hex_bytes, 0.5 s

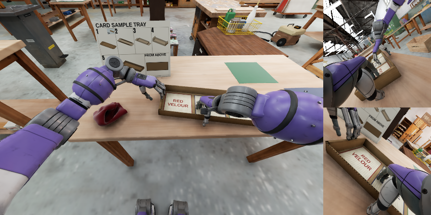R 185 414 283, 1 100 -4, -4 4 100, 80, tips 15 -1 124, 21 94 125, 4 95 125, -13 95 122. L -28 386 370, 39 92 -5, -91 39 13, 44, tips 15 -18 124, 21 -77 125, 4 -76 124, -12 -77 122. Base. Camera 1274, 0 78 62, 100 0 0

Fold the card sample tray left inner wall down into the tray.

80080080080080080032F80080080080080080080F7FC8018008008007F080582F7FC7FA80A899800800800800800800800800800800800800800800800
